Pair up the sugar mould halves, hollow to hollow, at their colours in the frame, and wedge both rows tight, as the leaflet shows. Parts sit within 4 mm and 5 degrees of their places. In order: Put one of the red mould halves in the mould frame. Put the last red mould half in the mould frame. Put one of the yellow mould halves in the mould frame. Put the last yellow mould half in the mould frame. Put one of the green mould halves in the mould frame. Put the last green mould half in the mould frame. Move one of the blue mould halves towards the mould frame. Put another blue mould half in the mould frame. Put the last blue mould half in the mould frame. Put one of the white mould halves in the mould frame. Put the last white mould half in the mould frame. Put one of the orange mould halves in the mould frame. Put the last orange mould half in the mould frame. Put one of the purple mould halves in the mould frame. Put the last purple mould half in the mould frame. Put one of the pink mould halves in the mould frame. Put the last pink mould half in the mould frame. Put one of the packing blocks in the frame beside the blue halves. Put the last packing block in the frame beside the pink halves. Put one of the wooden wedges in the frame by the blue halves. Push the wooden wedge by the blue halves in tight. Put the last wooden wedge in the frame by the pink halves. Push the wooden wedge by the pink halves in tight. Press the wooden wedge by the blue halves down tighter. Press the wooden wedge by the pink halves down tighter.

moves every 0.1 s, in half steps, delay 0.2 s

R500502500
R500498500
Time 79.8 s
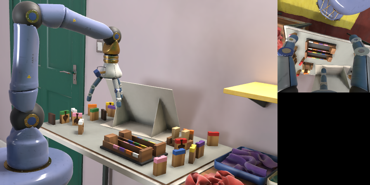C512 R475573566500600500449500586142t500418647i571541647m429541647e410498518

R500484500e500482500
R500468500e500464500
R500456500e500456500
R500454500e500458500
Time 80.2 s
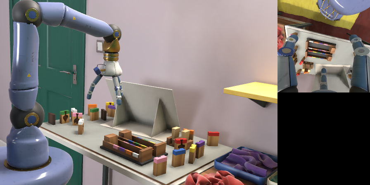C512 R475568566500600500449500586142t500418647i571541647m429541647e410494518

R500456500e500458500
R500462500e500458500
R500468500e500458500
R500480500e502462502
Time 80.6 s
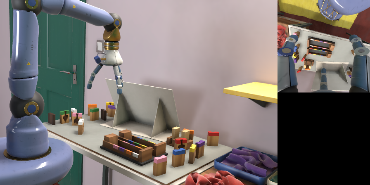C512 R475559566500600500449500586142t500418647i571541647m429541647e410485518

hold
R500504500
hold
hold
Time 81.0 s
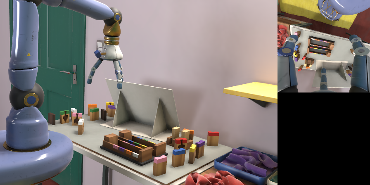C512 R475556566500600500449500586142t500418647i571541647m429541647e410480518

hold
B501502501
B502508504
B504517509
B507526514
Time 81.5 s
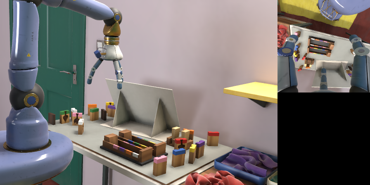C512 R475556566500600500449500586142t500418647i571541647m429541647e410480519

B510535518
B512542522
B513549526
B514554529
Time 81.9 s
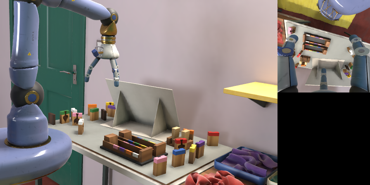C512 R469556582500600500445500583142t500418647i571541647m429541647e405480534

B515558530
B516560531
B516560531
B515558530
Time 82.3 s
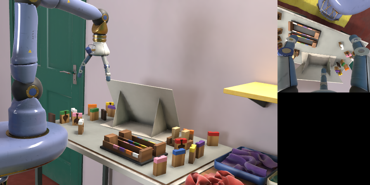C512 R455556612500600500438500578142t500418647i571541647m429541647e395480559

B514555529
B513550527
B512545523
B510537519
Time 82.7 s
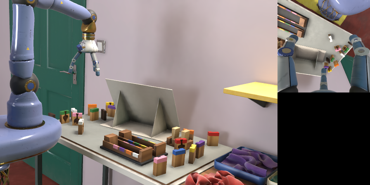C512 R438556641500600500431500573142t500418647i571541647m429541647e384480582

B508529515
B505519510
B503510505
hold
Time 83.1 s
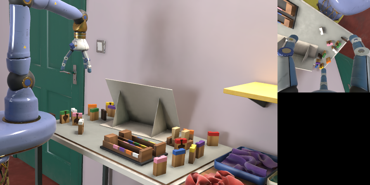C512 R426556658500600500427500569142t500418647i571541647m429541647e377480594

hold
hold
hold
R512502505500516500500
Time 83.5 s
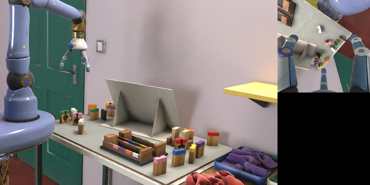C512 R425556659500600500427500568142t500418647i571541647m429541647e376480595

R526504507500530500500
R532506510500536500500
R531506512500538500500
R529506512500538500500
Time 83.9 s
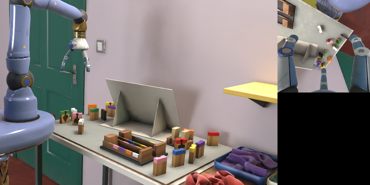C512 R429556660500600500438500578142t500418647i571541647m429541647e379480598

R530506510500536500500
R530506508500536498500
R530504508500538498500
R530504510500538500500
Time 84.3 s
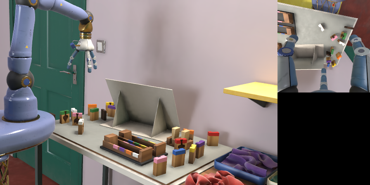C512 R435556663500600500462500592142t500418647i571541647m429541647e383481602

R529506512502536500500
R529506512502536500500
R529506512500536500500
R529506512500536498500
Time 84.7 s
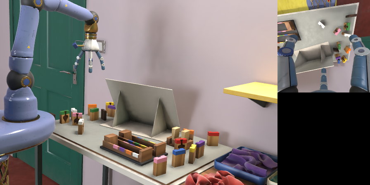C512 R442557665500600500489500599142t500418647i571541647m429541647e388482606

R530508510500536498500
R530506508500536500500
R532506510500538500500
R532506510500538498500
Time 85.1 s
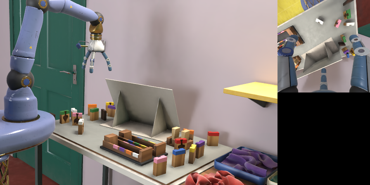C512 R448557667500600500516500599142t500418647i571541647m429541647e392483610

R530504510500536498500
R530502510500536500500
R532504510502536500500
R532506508502536498500
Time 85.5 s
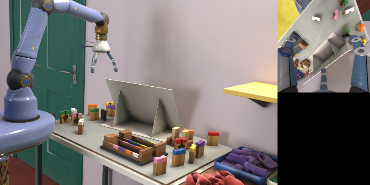C512 R456557670500600500546500589142t500418647i571541647m429541647e397485615

R530504508500536498500
R530504510500538500500
R532506510500538500500
R530506510500536500500
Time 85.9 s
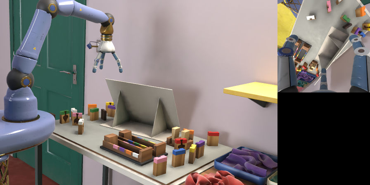C512 R463558671500600500569500572142t500418647i571541647m429541647e401488619

R527506512500536498500
R530506510500536498500
R532506510500536500500
R532508508502536500500
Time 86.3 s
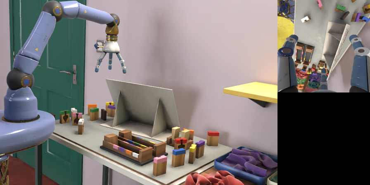C512 R469558674500600499586500551142t500418647i571541647m429541647e405491623

R532508510502536498500
R530506510500538498500
R530506510500538500500
R528506510500536500500
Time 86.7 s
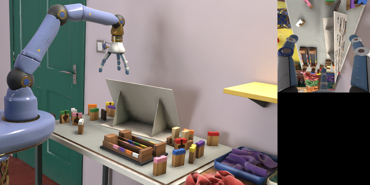C512 R475559675500600500596500529142t500418647i571541647m429541647e410495627

R528506508500536498500
R528506508500536498500
R530508510500536500500
R532510510500536500500
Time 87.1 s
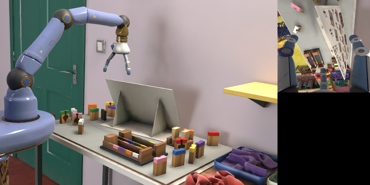C512 R481559677500600500600500501142t500418647i571541647m429541647e415500631

R532510510502536498500
R530510508502536498500
R528512506500536500500
R528516508500538500500
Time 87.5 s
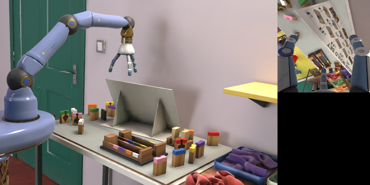C512 R488560679500600500596500474142t500418647i571541647m429541647e420506635

R526516507500538500500
R526518505500536500500
R526522505500536498500
R526524503500536498500
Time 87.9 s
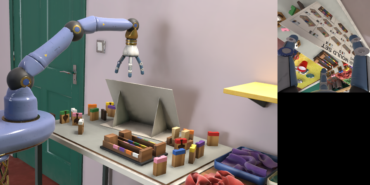C512 R493563680500600499585500448142t500418647i571541647m429541647e426513638

R526524501500536500500
R526524501500536500500
R526526503502536500500
R524526503502536498500
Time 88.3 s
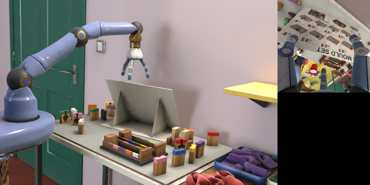C512 R499567681500600499568500427142t500418647i571541647m429541647e432521639

R524524501500534498500
R516514501500520500500
R506508500
hold
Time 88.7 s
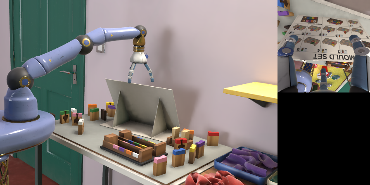C512 R504572682500600500547500412142t500418647i571541647m429541647e438530639

R498504500500500500500
R500500500
R496486502
R490472503500498500500e518532495
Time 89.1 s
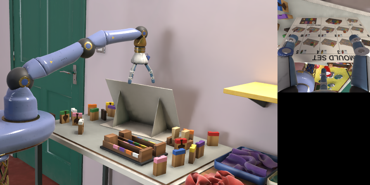C512 R504571682500600500546500411142t500418647i571541647m429541647e438530639

R475468509500492500500e486480505
R461476516500488500500
R449484523500488500500
R451492525500488500500
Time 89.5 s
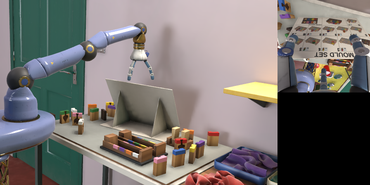C512 R501566683500600500550500413142t500418647i571541647m429541647e434526641

R461498524500488500500
R467500520500490500500
R479500513
hold
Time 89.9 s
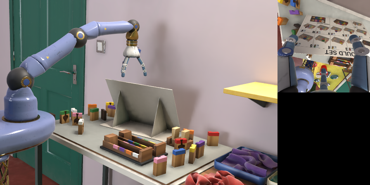C512 R491563688500600500557500418142t500418647i571541647m429541647e425517643

R500504500
hold
hold
hold
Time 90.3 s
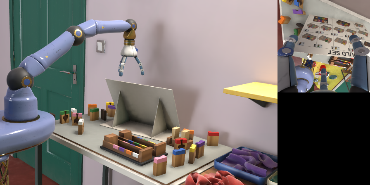C512 R489563689500600500558500419142t500418647i571541647m429541647e424516643

R500506500
hold
R498506500
hold
hold
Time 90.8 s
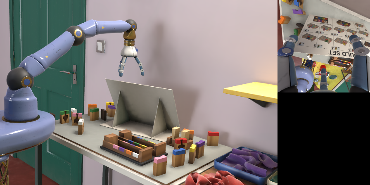C512 R489564689500600500558500419142t500418647i571541647m429541647e424516643

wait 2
B500495500
B501488500
B501481500
B501474500
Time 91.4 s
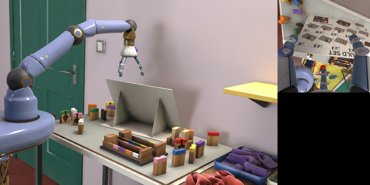C512 R490564689500600500558500419142t500418647i571541647m429541647e426516641

B502467500
B502461500
B502456500
B503450500
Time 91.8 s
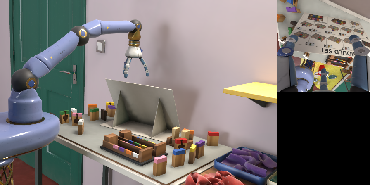C512 R499564681500600500558500419142t500418647i571541647m429541647e436516633

B503446500
B503443500
B503439500
B503437500
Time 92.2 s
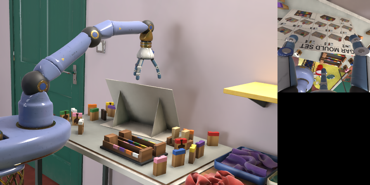C512 R519564665500600500558500419142t500418647i571541647m429541647e454516618

B503437500
B503437500
B503436500
B503438500
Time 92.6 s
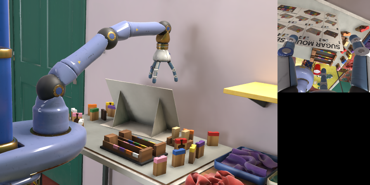C512 R539564647500600500558500419142t500418647i571541647m429541647e474516600

B503440500
B503443500
B503447500
B503452500
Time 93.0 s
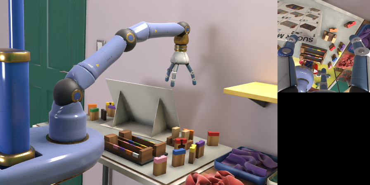C512 R559564630500600500558500419142t500418647i571541647m429541647e494516584

B502457500
B502463500
B502469500
B501476500
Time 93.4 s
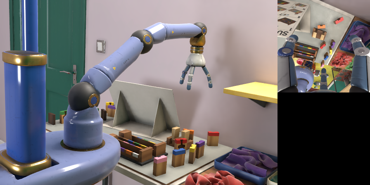C512 R572564619500600500558500419142t500418647i571541647m429541647e508516572

B500483500
B500490500
hold
hold
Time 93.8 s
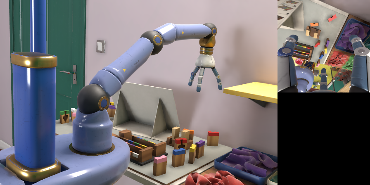C512 R580564613500600500558500419142t500418647i571541647m429541647e514516566

hold
hold
hold
hold
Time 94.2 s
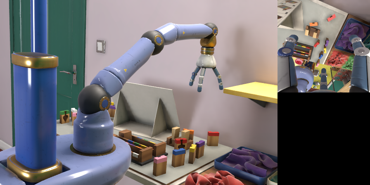C512 R580564613500600500558500419142t500418647i571541647m429541647e514516566

R500502500t500502499i497499499m503498500
Rt500514504m515491504
Rt500533508i496498500m522487506
Rt500533506i495497500m522487504
Rt500533502m522487502
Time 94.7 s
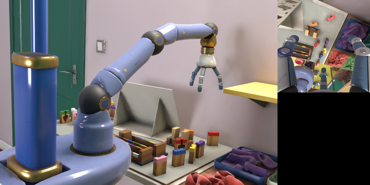C512 R580564613500600500558500419125t500434651i567539646m442533650e515516566

Rt500533497m522487499
Rt500532494m520489499
Rt500525493m518490498
Rt500514496m516491498
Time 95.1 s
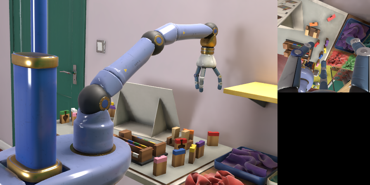C512 R580564613500600500558500419077t500473652i563537646m466519652e515516566

Rm516491497
Rm515492496
hold
hold
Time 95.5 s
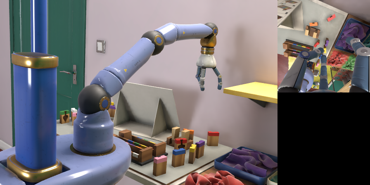C512 R580564613500600500558500419049t500492647i563537646m485508649e515516566

hold
hold
R500504498
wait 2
R500502500
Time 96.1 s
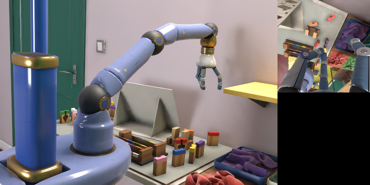C512 R580564613500600500558500419044t500492647i563537646m492505647e514516566

hold
R502512502
R508530506500500498500
R511548515502500496500
R513562519502500496500
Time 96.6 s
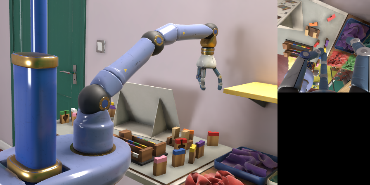C512 R580566613501600500558500419044t500492647i563537646m492505647e515516567

R515574523502500496500
R517586525504500494500
R519594527504500494500
R521594527504500494500
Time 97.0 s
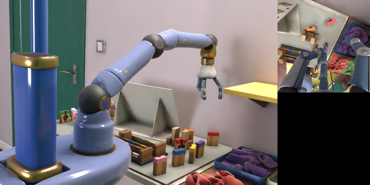C512 R584581618503600502558499419044t500492647i563537646m492505647e515520570

R527594528504500494500
R529594526504500492500
R527586524504500494500
R521574523504502496500
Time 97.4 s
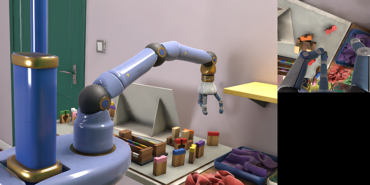C512 R589601624507600504558499419044t500492647i563537646m492505647e519530574

R515560519504502496500
R509544515504500496500
R505528510
R504514504
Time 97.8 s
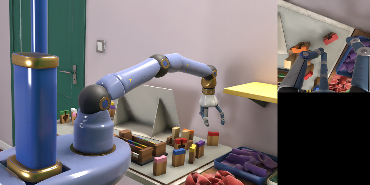C512 R592614628509599506557500418044t500492647i563537646m492505647e522540576

hold
hold
hold
R500516502
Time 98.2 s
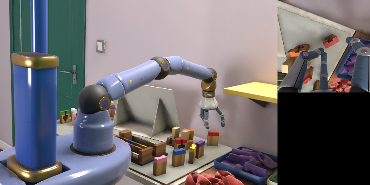C512 R593614629510599507557500418044t500492647i563537646m492505647e522541576

R498528504
R498536504
R500536502
R500532500
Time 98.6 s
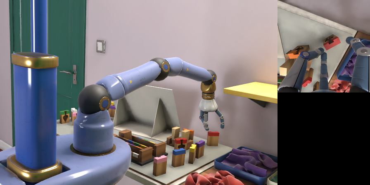C512 R592619629510599507557500418044t500492647i563537646m492505647e523543576

R502526500
R502520500
R502516500
R500512500
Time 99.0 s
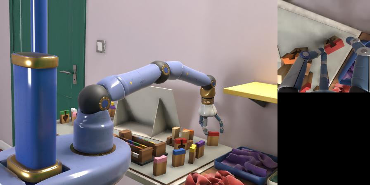C512 R593624629510599507557500418044t500492647i563537646m492505647e523546577

hold
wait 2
Ri489493503
hold
Ri489493502
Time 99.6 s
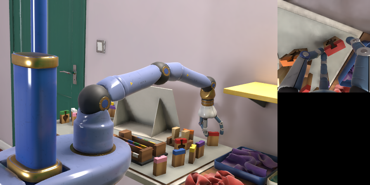C512 R593625629510599507557500418044t500492647i562536647m492505647e523547577

Ri490494501
Ri489494501
Rt500500499i489494501m502499499
Rt500501498i489494501m503499499
